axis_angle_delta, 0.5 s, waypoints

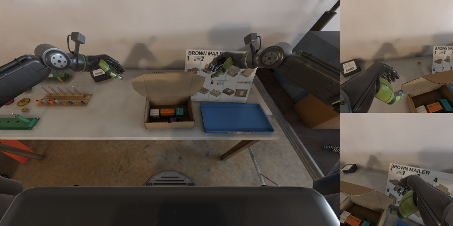R 567 -198 968, 4 62 -78, 100 2 7, 41, tips 15 19 124, 21 74 125, 4 75 126, -12 75 122, -27 77 109. L 549 228 969, 5 -64 -77, -100 -8 0, 33, tips 15 -23 124, 21 -70 126, 4 -70 125, -12 -70 122, -28 -72 109. Base. Head 0 55. Camera 95 0 1301, 57 0 -82, 0 -100 0

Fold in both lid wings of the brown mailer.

right position: 1.4 -0.3 -0.4; rotation: 0.41 0.86 0.29 4.2; gripper: 4.1; thumb: 0.0 0.0 0.0; index: 0.0 0.1 0.0; middle: 0.0 0.1 0.0; ring: 0.0 0.0 0.0; little: 0.0 0.1 0.0
left position: 0.0 0.0 0.0; gripper: 3.2; thumb: 0.1 0.0 -0.1; ring: 0.0 0.0 0.0; little: 0.0 0.0 0.0
base: 0.0 0.0 0.0
head: -0.1 0.0
